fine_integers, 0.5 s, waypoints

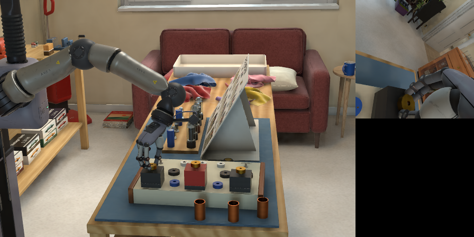R 534 -298 113, -2 -1 -100, -64 -77 2, 19, tips 11 22 104, 20 54 106, 5 54 106, -9 36 47. Base. Camera 799 -1707 718, -13 94 -31, 99 12 -3
53423,-29795,11311,29406,-10617,-175,1928,1062,2223,10441,2023,5429,10593,529,5393,10564,-906,3613,4710,0,0,0

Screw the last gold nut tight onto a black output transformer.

53558,-29752,11303,31241,761,-111,3594,1133,1468,10449,2035,6335,10555,576,6349,10578,-906,3513,5011,-2,14,1
